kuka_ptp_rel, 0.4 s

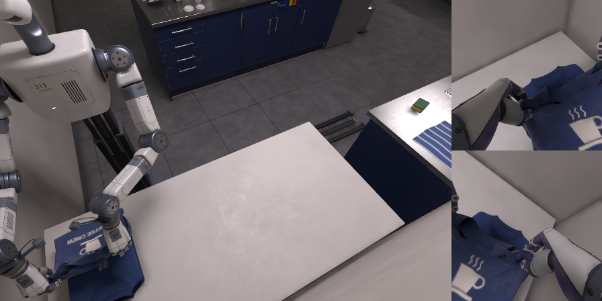R joints 32 18 -16 75 30 -79 5, 624 -226 213, -25 10 -96, 96 15 -23, 4, tips 15 37 124, 21 57 125, 4 56 126, -13 51 122, -27 53 109. L joints 37 5 -46 77 16 -77 58, 591 -21 201, -18 -26 -95, -96 -15 23, 5, tips 16 -38 124, 21 -57 125, 4 -58 125, -13 -54 122, -28 -55 109. Torso joints 931. Base. Camera 988 282 1183, -54 22 -81, 38 92 0

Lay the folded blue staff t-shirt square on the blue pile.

R: PTP_REL {A1 3.04, A2 -1.59, A3 -0.94, A4 -7.63, A5 -0.23, A6 2.35, A7 -1.88}
R: GRIP(0.0)
L: PTP_REL {A1 1.69, A2 -1.63, A3 0.21, A4 -6.49, A5 0.85, A6 2.62, A7 -1.88}
L: GRIP(0.0)
